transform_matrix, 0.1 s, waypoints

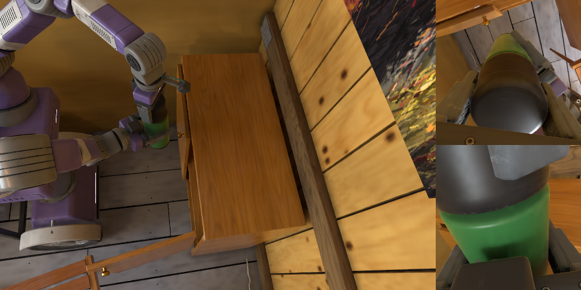R 511 -23 926, 88 45 -17, 45 -89 0, 77. L 490 -32 1029, 1 0 -100, -48 -88 0, 73. Camera 510 -480 1772, 18 38 -91, 98 -15 13
right matrix: 0.152 0.454 0.878 0.511 0.080 -0.891 0.447 -0.023 0.985 0.002 -0.172 0.926; gripper: 0.077
left matrix: 0.876 -0.482 0.006 0.490 -0.482 -0.876 -0.002 -0.032 0.006 -0.001 -1.000 1.029; gripper: 0.073

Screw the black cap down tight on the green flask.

right matrix: 0.153 0.451 0.879 0.510 0.080 -0.893 0.444 -0.022 0.985 0.002 -0.173 0.927; gripper: 0.068
left matrix: 0.854 -0.520 0.006 0.489 -0.520 -0.854 -0.003 -0.033 0.007 -0.001 -1.000 1.030; gripper: 0.064
